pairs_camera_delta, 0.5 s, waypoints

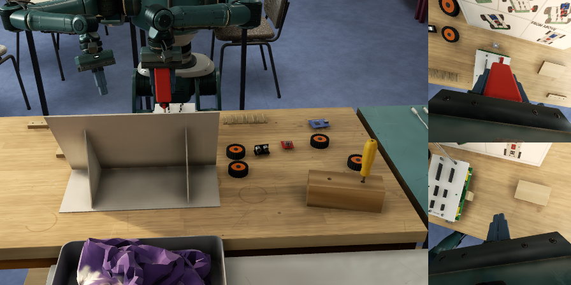R -348 -162 1554, 22 96 19, -85 28 -44, 0. L -145 -154 1419, 0 85 53, -100 3 -5, 42. Base. Camera 844, 0 -84 -54

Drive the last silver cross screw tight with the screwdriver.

R: position x=+0 y=+0 z=+0 grip=+5 | L: position x=+0 y=-6 z=-4 rotation rx=+0.2 ry=+0.1 rz=+0.1 grip=-10 | base forward=+0 left=+0 turn_left=+0.0
